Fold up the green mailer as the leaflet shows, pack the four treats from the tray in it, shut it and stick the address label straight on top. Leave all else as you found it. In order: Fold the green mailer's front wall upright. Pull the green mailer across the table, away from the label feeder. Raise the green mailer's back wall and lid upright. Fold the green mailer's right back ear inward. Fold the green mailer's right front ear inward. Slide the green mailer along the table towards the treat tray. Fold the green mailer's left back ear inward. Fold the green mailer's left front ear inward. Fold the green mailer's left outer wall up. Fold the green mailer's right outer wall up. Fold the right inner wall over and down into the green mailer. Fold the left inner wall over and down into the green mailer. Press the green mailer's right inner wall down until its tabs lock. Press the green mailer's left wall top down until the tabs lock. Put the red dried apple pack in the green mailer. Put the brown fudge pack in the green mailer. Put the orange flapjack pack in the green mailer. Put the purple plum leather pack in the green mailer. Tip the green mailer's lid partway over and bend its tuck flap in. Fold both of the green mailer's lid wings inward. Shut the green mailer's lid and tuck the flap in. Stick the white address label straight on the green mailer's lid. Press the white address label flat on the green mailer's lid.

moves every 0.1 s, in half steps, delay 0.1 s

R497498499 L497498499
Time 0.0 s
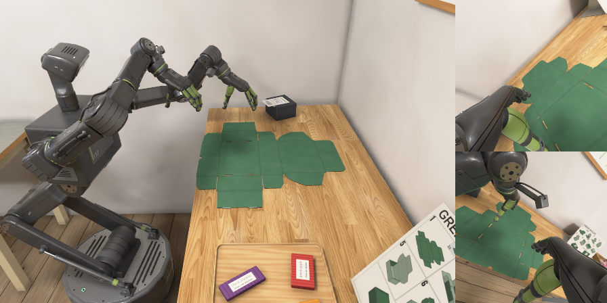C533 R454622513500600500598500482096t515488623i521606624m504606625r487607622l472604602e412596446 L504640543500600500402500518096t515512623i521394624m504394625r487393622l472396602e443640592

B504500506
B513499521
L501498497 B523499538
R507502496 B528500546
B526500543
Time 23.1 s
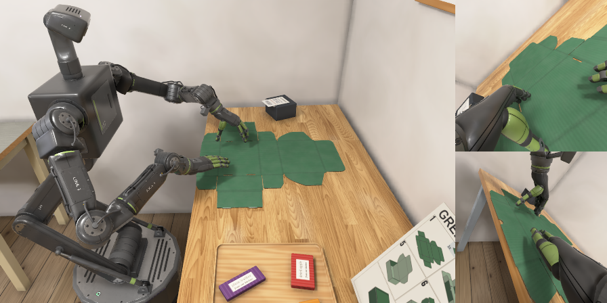C533 R468688492521596518573473563030t555604574i527644597m505653602r483645597l460622585e401660404 L497676542500600500401500511096t515512623i521394624m504394626r487393622l472396602e430649606

R426506526502518496500 L542502498500496500500
R427506539502518496500 L542504498499496498500
R429506548502520496500 L542506501501494497500
R430508554501520497500 L536506500502494499500e515490480
R436510555501520497500 L531508499500494500500
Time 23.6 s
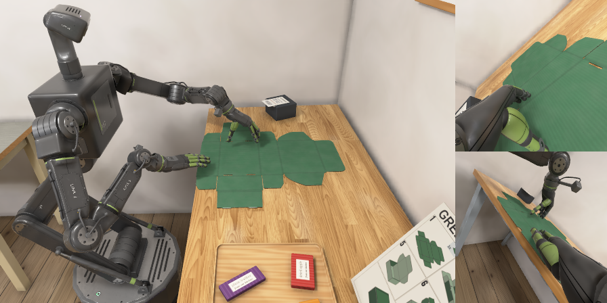C533 R449690500527595516582468548030t555604574i527644597m505653602r483645597l460622585e387673412 L508678542500600501400500507096t515512623i521394624m504394626r487393622l472396602e434647601

R444512552501520494500 L523508499499494498500
R452516547501518494500 L514510500
R460530541501516497500e455526554 L506508498500498500500
R468546536500514500500 L502508499500498500500
R477546527500510500500 L500508500
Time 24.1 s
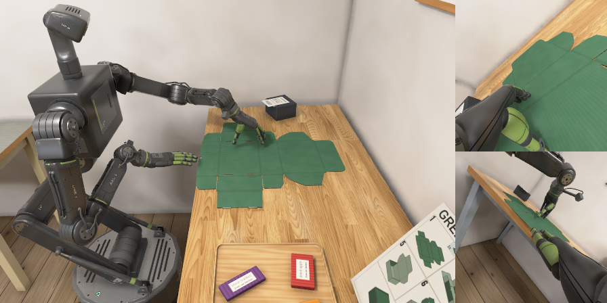C533 R436696513532594512588466533030t555604574i527644597m505653602r483645597l460622585e373685430 L513680541499600500400499504096t515512623i521394624m504394626r487393622l472396602e436647597

R485538517500506500500 L497506499
R493520507
R496506501
hold
hold
R500498500
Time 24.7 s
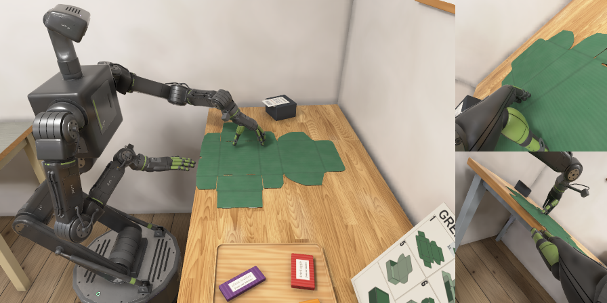C533 R433703516532594511589466529030t555604574i527644597m505653602r483645597l460622585e367687435 L513682541500600500400500504096t515512623i521394624m504394626r487393622l472396602e436647597

hold
hold
L499498498
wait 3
R504500499 L497502499
R509500499 L497506499
R513500498 L497508499
R511500498 L499508498
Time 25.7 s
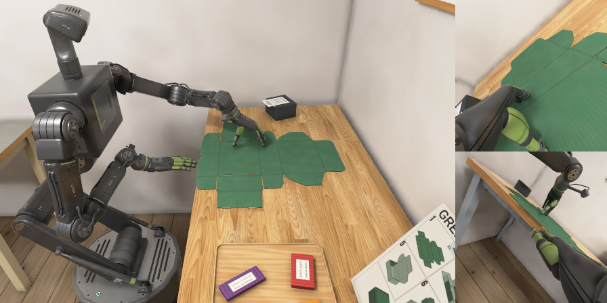C533 R435703516532594511589466529030t555604574i527644597m505653602r483645597l460622585e368687435 L513683541500600500400500504096t515512623i521394624m504394626r487393622l472396602e436648597

R506500498
hold
L497502499
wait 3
R501498497
Lm501500500
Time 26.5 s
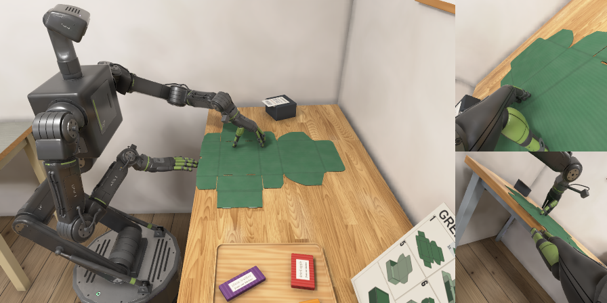C533 R436704516532594511589466529030t555604574i527644597m505653602r483645597l460622585e369687435 L513684541501600500400501503096t515512623i521394624m504393625r487393622l472396602e436648597

hold
R500500500
hold
hold
R503498498
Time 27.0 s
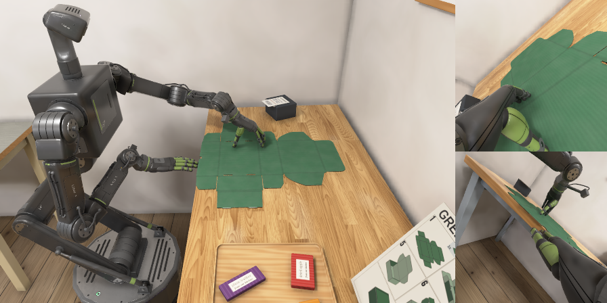C533 R436704516532594511589466529030t555604574i527644597m505653602r483645597l460622585e369687435 L513684541501600500400501503096t515512623i521394624m504393625r487393622l472396602e436648597

R506496498
R506494498
R504492499
R503488501
R502482499m499501498 Lm501501500
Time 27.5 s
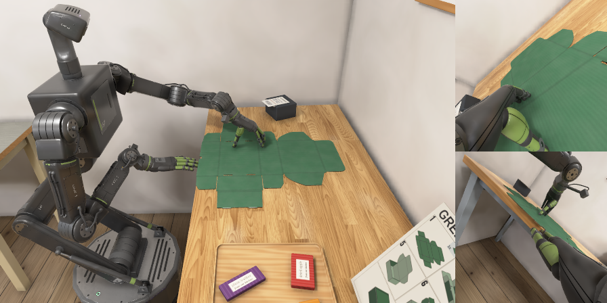C533 R437703516532594511589466529029t555604574i527644597m505652604r483645597l460622585e370687435 L513684541501600500400501503096t515512623i521394624m504393625r487393622l472396602e436648597

R503480501
R504482499m499503497
R507484500m499502498
R509486499m499502498
R512486499m499502498 Lm500501501
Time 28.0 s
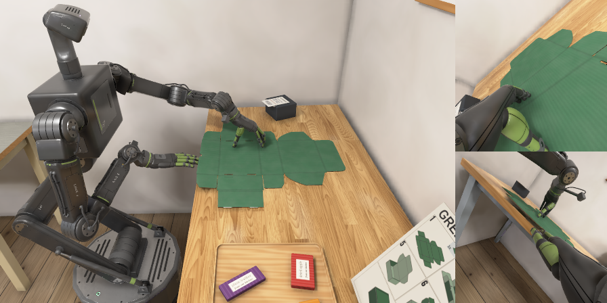C533 R439699516532594511589466529029t555604574i527644597m504653603r483644599l460622585e372687436 L513684541500600500400500503096t515512623i521394624m505393625r487393622l472396602e436648597

R513486498
R513488498m500502497r499502498e521500503
R513488501m500499500
R510488501m500501497r499502497
R509486499m500500499r500501499
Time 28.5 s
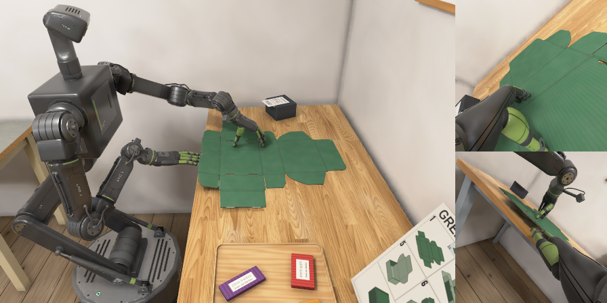C533 R442696516532594511589466529029t555604574i527644597m504651605r482643600l460622585e376688437 L513683541500600500400500503096t516512623i521394624m504394626r487393622l472396602e436648597

R507484500499500498500m501500500r500501498
R506484501r500503496
R503486501m500504495r500506492 Lt499502499
R503488501m500504495r500506493 Lm500499499
Rr500506492
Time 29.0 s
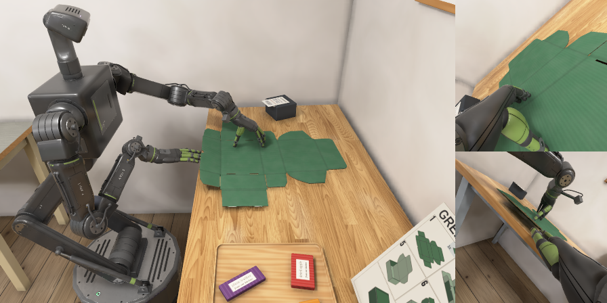C533 R444693515532594511589466529028t555604574i527644597m504650606r482642600l460622585e378688438 L513683541499600500400499504096t515511623i521394624m504394626r487393622l472396602e436648596

R500494500m500499500 Lt499502499
hold
Rm500504495 Lt499502499
Rr500505494 Lt499502499
hold
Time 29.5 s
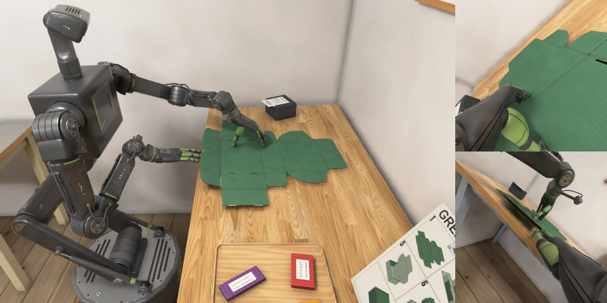C533 R444693515532594511589466529027t555604574i527644597m504648608r482643598l460622585e378688439 L513683541499600500400499503096t515512623i521394624m504393625r487393622l472396602e436648596

Rr500505494 Lt499501500
Rm500499500r500506494 Lt500499500
Lt500498501
Rm500503495r500504495
Rr500504495 Lt500497501
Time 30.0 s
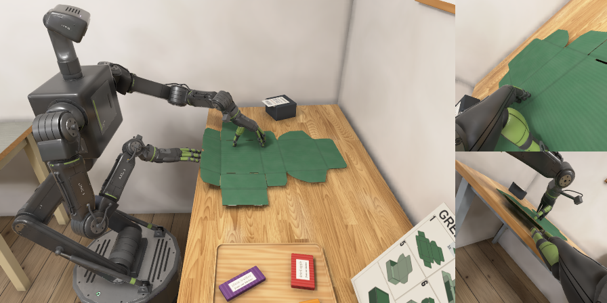C533 R444693516532594511589466529027t555604574i527644597m504647610r482646597l460622585e378688439 L513683541499600500400499503096t515512623i521394624m504393625r487393622l472396602e436648596

Lt500497501
hold
Lt500497500
Lt500496500
Rr500503496 Lt501497500
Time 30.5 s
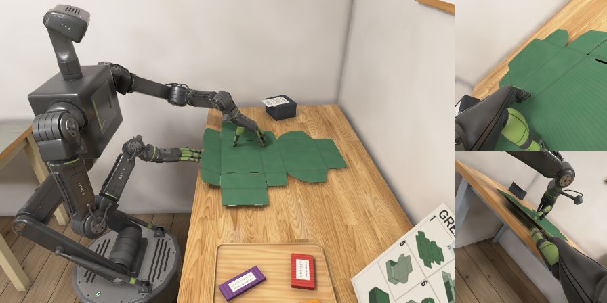C533 R444693516532594511590466529028t555604574i527644597m504650606r482646597l460622585e378688439 L513683541499600500400499504096t515511623i521394624m504393625r487393622l472396602e436648596

Rm500499500
Rm500503496
Rr500504495 Lm499501501
hold
Rr500504494
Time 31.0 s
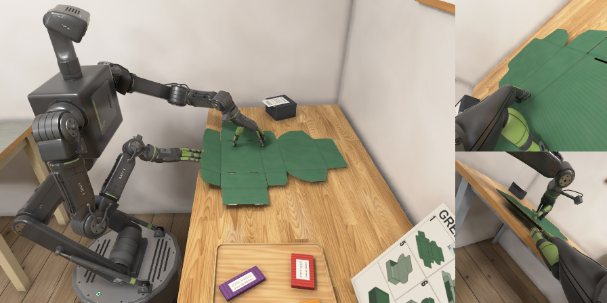C533 R444693516532594511590466529028t555604574i527644597m504650607r482646597l460622585e379688439 L513683541499600500400499504096t515511622i521394624m504393625r487393622l472396602e436648597

Rr501503496
Rr501501498
Rr501504494
Rr501501498
Rr500506491
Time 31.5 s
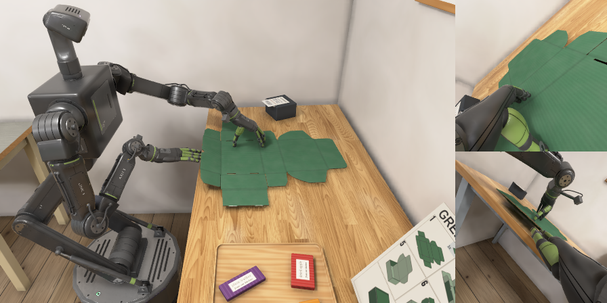C533 R444693516532594511590466529028t555604574i527644597m504650606r483643600l460622585e379688439 L513683541499600500400499504096t515511622i521394624m504393626r487393622l472396602e436648597

Rr500506491
Rr500507489 Lm500501500
Rr500507489
Rr500506489
hold
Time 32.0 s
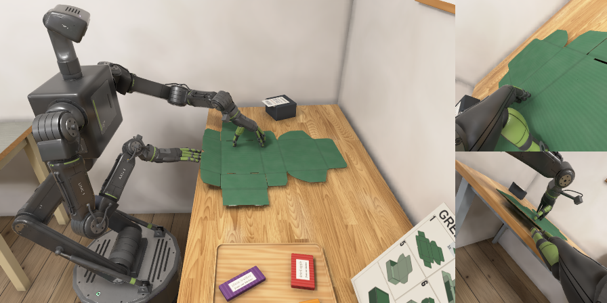C533 R444693516532594511590466529028t555604574i527644597m504650606r482644599l460622585e378688439 L513683541499600500400499504096t516511622i521394624m504394625r487393622l472396602e436648597

hold
Rr500507489
Rr500504494
R503494501r501503496
R506492506499498498500
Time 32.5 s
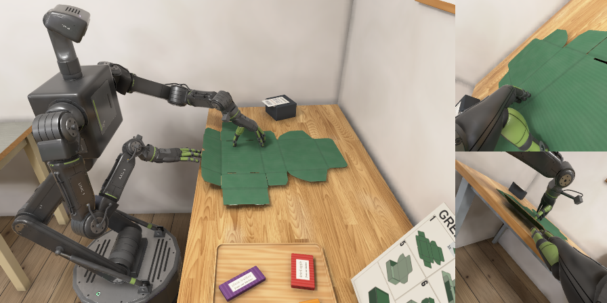C533 R444693516532594511590466529028t555604574i527644597m504650606r482646593l460622585e378688439 L513683541499600500400499504096t516510622i521394624m504394625r487393622l472396602e436648597

R511492512499496498500r501503498 L498508501
R512490518500494500500r501503498 L497510499
R513488523500494500500 L497510499m500500499
R511488524r501503497 L497510499
R507490524499496498500r500507492
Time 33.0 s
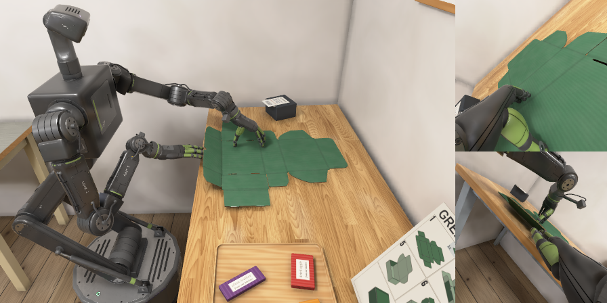C533 R447691519532594512589466532028t555604574i527644597m504650606r482644597l460622585e382688442 L513683541499600500400499504096t515510623i521394624m504394625r487393622l472396602e436648596

R503492527r501507493 Lm500499501
R503492529r501506494 Lm500500501
R503490529r502503497
R503490529e516498523
R503490527r502502497
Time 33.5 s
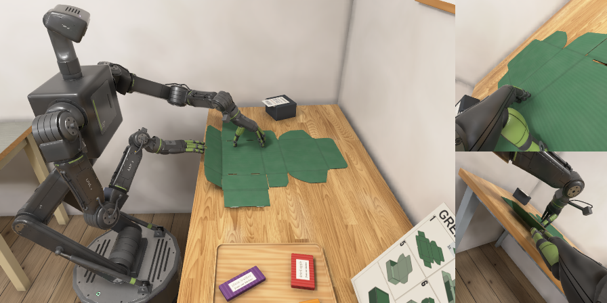C533 R448690526531594512588466532028t555604574i527644597m504650606r482644599l460622585e385688449 L513683541499600500400499504096t515509623i521394624m504394625r487393622l472396602e436648596

R505490526r502502497 Lt502499501
R506490527r502503495
R509488528m500504495r501507492 Lt503499501
R512484525m500505494r501508491 Lt503499500
R515484519m500505493r500508490
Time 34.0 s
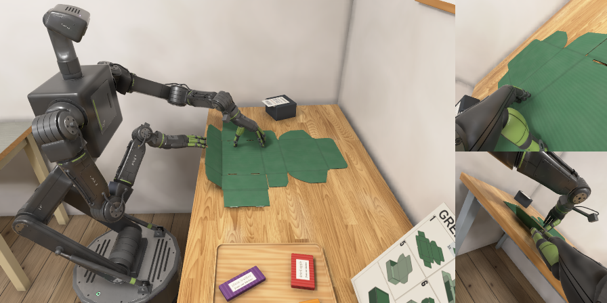C533 R449688533532594512588466533028t555604574i527644597m504650607r483643600l460622585e388688456 L513683541499600500400499504096t514509623i521394624m504394625r487393622l472396602e436648596

R519484514 Lt504499500
R520486508m500504493r500507490
R515486504m500504493 Lm501500500
R510490501m500504493 Lt505500501
Rm500504493r500507491
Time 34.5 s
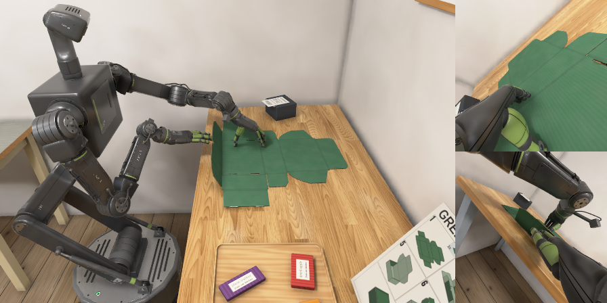C533 R453685536532594512588466533029t555604574i527644597m504652604r483645596l460622585e392687461 L513683541499600500400499504096t514509623i521394624m504393625r487393622l472396602e436648596

Rm500503493r500507491 Lt505500500m500501500
Rm500503492
Rm500503493
Rm501500500r500504495
R500498500m500500503
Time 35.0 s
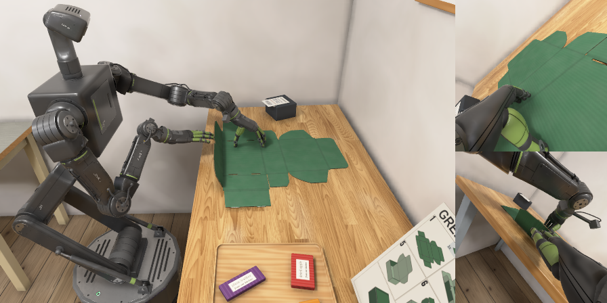C533 R454685536532594512588466533030t555604574i527644597m504655597r483648593l460622585e392687461 L513684541500600500400500504096t516509623i521394624m504393625r487393622l472396602e436648596

Rr499503496
Rm500499503r499502497 Lm500502501
Rr499502498
Lm499503501
Rr500501499
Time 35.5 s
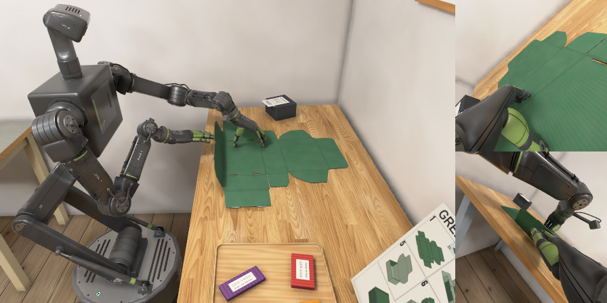C533 R454685536532594512588466533030t555604574i527644597m505654602r482647594l460622585e392687461 L513684541500600500400500504096t517509623i521394624m504392625r487393622l472396602e436648597

Rr500502497 Lt502500500
hold
Rr500501498 Lm500504500
Rr500500499
Rm500501498r499500500 Lt501499501
Rm500501498 Lm500504501
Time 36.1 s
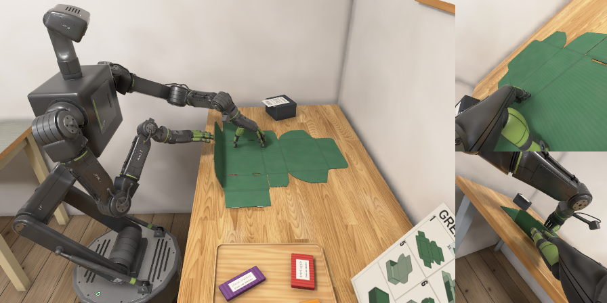C533 R454685536532594512588466533030t555604574i527644597m505653603r482646596l460622585e392687461 L513684541500600500400500504096t517509623i521394624m504393625r487393622l472396602e436648597

hold
Rr500501500 Lt500499500
Rm499501499
hold
Lm501505502
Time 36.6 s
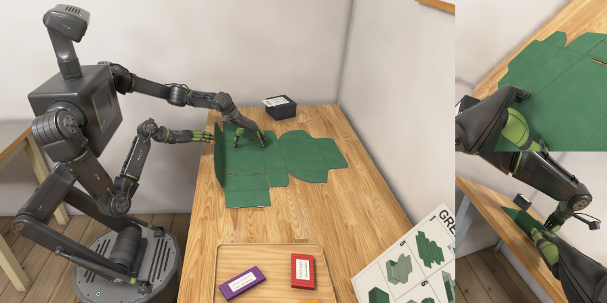C533 R454685536532594512588465533029t555604574i527644597m505653603r482645597l460622585e392687461 L513684541501600500400501504096t517509623i521394624m504393625r487393622l472396602e436648597

Rr500499500 Lt500499500
Rm499502498 Lt499499500
Rr500500499
Rr500501500
hold
Rm499502497 Lm501506501
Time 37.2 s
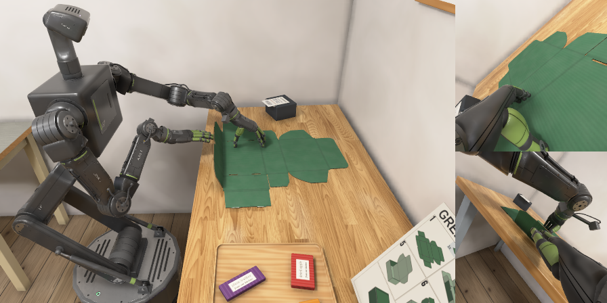C533 R454685536533594512588465533029t555604574i527644597m505653603r482645597l460622585e392687461 L513684541501600500400501503096t516509623i521394624m504393625r487393622l472396602e436648597

Rr500498502 Lt499499500
Rm499503497r500499500
Rr500500499
R501500497 Lt498499500
R505498497m499503496
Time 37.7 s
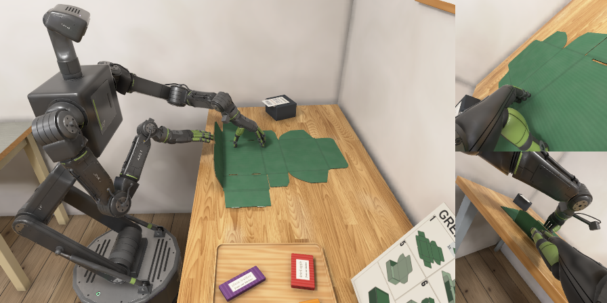C533 R454685536532594512588465533030t555604574i527644597m504653603r482644598l460622585e392687461 L513684541501600500400501503096t516509623i521394624m504393625r487393622l472396602e436648597

R511496495m499504495
R517496493m499503496 Lm500505501
R522496493501500502500m498503495
R524496496m497504495
R525496498500500500500
